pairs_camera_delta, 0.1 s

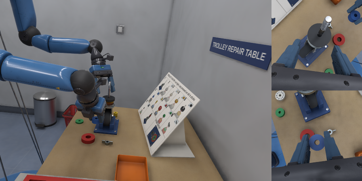R -155 107 744, 2 59 81, 97 18 -16, 33. L -144 0 890, 25 96 -14, -78 12 -61, 70. Base. Camera 499, 12 -94 -33

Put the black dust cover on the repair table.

R: position x=-7 y=+50 z=+2 rotation rx=-0.3 ry=+0.1 rz=+0.0 grip=-33 | L: position x=+19 y=+17 z=-22 rotation rx=+0.0 ry=+0.4 rz=+0.1 | base forward=+0 left=+0 turn_left=+0.0
